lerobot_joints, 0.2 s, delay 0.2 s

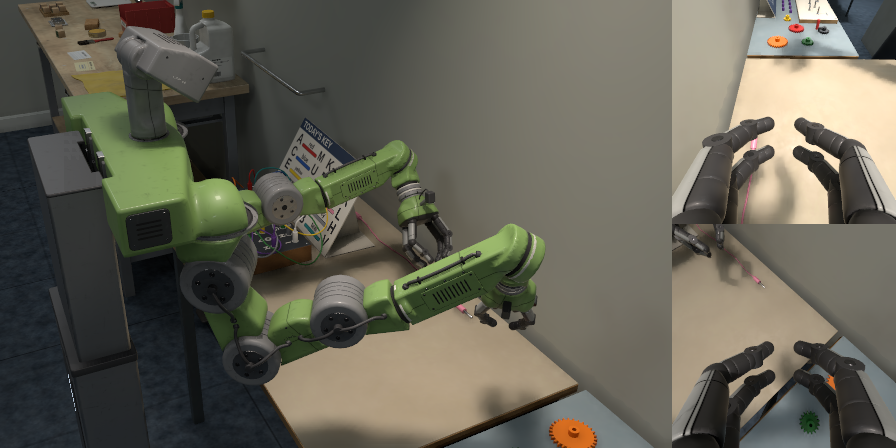R joints 30 18 90 14 92 -145 84, 585 -337 217, 34 40 -85, 76 -65 0, 21, tips 19 -18 147, 18 19 147, -18 18 147, -18 -19 147. L joints -3 33 58 14 91 -122 55, 641 -15 145, -1 -74 -67, -100 2 0, 21, tips 18 19 147, 18 -19 146, -18 -18 146, -18 19 147. Torso joints 591. Base. Camera -211 -1219 1051, 39 78 -49, 90 -44 1
{"right_j1.pos": 30.0, "right_j2.pos": 18.2, "right_j3.pos": 89.5, "right_j4.pos": 14.0, "right_j5.pos": 91.6, "right_j6.pos": -144.9, "right_j7.pos": 83.8, "right_grip.pos": 17, "right_thumb_x.pos": 18.5, "right_thumb_y.pos": -18.2, "right_thumb_z.pos": 147.0, "right_index_x.pos": 18.4, "right_index_y.pos": 18.9, "right_index_z.pos": 147.0, "right_middle_x.pos": -18.4, "right_middle_y.pos": 18.4, "right_middle_z.pos": 146.6, "right_ring_x.pos": -18.4, "right_ring_y.pos": -18.6, "right_ring_z.pos": 146.6, "left_j1.pos": -2.7, "left_j2.pos": 32.6, "left_j3.pos": 57.9, "left_j4.pos": 14.4, "left_j5.pos": 90.6, "left_j6.pos": -122.4, "left_j7.pos": 54.6, "left_grip.pos": 17, "left_thumb_x.pos": 18.3, "left_thumb_y.pos": 18.7, "left_thumb_z.pos": 147.0, "left_index_x.pos": 18.4, "left_index_y.pos": -18.5, "left_index_z.pos": 146.5, "left_middle_x.pos": -18.4, "left_middle_y.pos": -18.5, "left_middle_z.pos": 146.4, "left_ring_x.pos": -18.4, "left_ring_y.pos": 18.8, "left_ring_z.pos": 146.6, "t1.pos": 590.8, "forward.pos": 0.0, "left.pos": 0.0, "turn_left.pos": 0.0}

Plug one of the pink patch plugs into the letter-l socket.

{"right_j1.pos": 30.0, "right_j2.pos": 18.1, "right_j3.pos": 89.5, "right_j4.pos": 14.1, "right_j5.pos": 91.6, "right_j6.pos": -144.9, "right_j7.pos": 83.8, "right_grip.pos": 16, "right_thumb_x.pos": 18.5, "right_thumb_y.pos": -18.3, "right_thumb_z.pos": 147.0, "right_index_x.pos": 18.4, "right_index_y.pos": 18.9, "right_index_z.pos": 147.0, "right_middle_x.pos": -18.4, "right_middle_y.pos": 18.3, "right_middle_z.pos": 146.6, "right_ring_x.pos": -18.4, "right_ring_y.pos": -19.0, "right_ring_z.pos": 146.6, "left_j1.pos": -1.1, "left_j2.pos": 29.8, "left_j3.pos": 46.8, "left_j4.pos": 21.0, "left_j5.pos": 88.0, "left_j6.pos": -99.6, "left_j7.pos": 43.7, "left_grip.pos": 17, "left_thumb_x.pos": 18.3, "left_thumb_y.pos": 18.2, "left_thumb_z.pos": 147.0, "left_index_x.pos": 18.4, "left_index_y.pos": -18.1, "left_index_z.pos": 146.4, "left_middle_x.pos": -18.4, "left_middle_y.pos": -18.9, "left_middle_z.pos": 146.4, "left_ring_x.pos": -18.4, "left_ring_y.pos": 19.0, "left_ring_z.pos": 146.5, "t1.pos": 591.1, "forward.pos": 0.0, "left.pos": 0.0, "turn_left.pos": 0.0}
